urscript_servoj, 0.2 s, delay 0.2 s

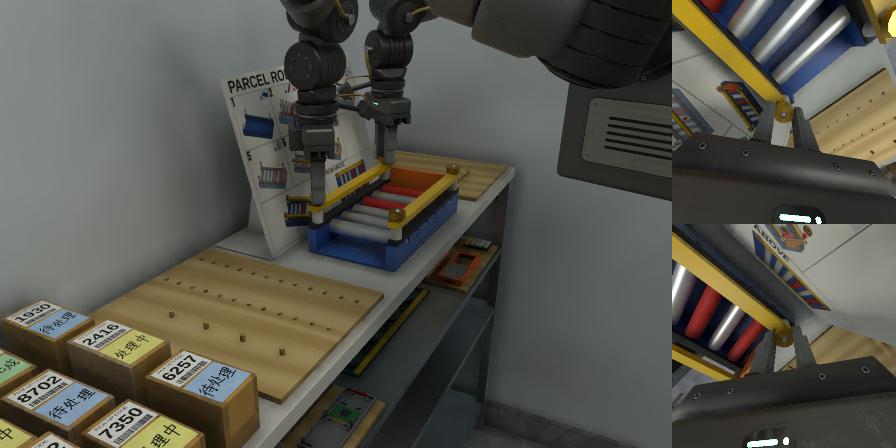R joints 99 0 -113 68 -72 17 89, 593 -46 924, 0 0 -100, 94 -33 0, 24. L joints 111 24 -127 106 -58 11 -140, 515 211 925, 0 0 -100, -78 62 0, 24. Torso joints 731. Camera -162 825 1247, 66 -64 -38, -70 -72 0
servoj([1.7321, -0.0086, -1.9649, 1.1852, -1.2544, 0.2949, 1.5476]) # right
rq_move(199) # right
servoj([1.9340, 0.4184, -2.2193, 1.8505, -1.0088, 0.1896, -2.4353]) # left
rq_move(199) # left
set_torso([0.731])

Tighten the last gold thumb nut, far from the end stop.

servoj([1.7389, -0.0082, -1.9735, 1.1894, -1.2558, 0.3056, 2.1975]) # right
rq_move(224) # right
servoj([1.9601, 0.4056, -2.2624, 1.8577, -0.9681, 0.2030, -2.8324]) # left
rq_move(171) # left
set_torso([0.729])
